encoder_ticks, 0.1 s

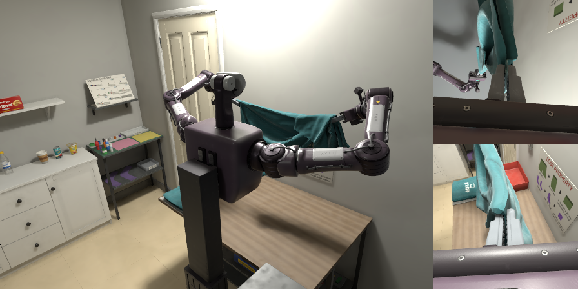R joints 115 70 -87 90 -65 55 61, 543 -233 675, 20 86 -47, 97 -22 -1, 3. L joints 145 65 -132 72 -70 76 39, 541 346 672, 19 -86 -47, 98 22 -1, 3. Torso joints 945. Base. Camera -677 -740 1100, 63 67 -39, 71 -70 -7
3354,2849,1059,3066,1308,2672,2741,3,3701,2784,542,2865,1250,2910,2491,3,945,0,0,2048

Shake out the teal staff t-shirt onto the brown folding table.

3395,2826,1070,3038,1252,2685,2739,0,3750,2741,503,2834,1210,2954,2472,5,945,-1,0,2048
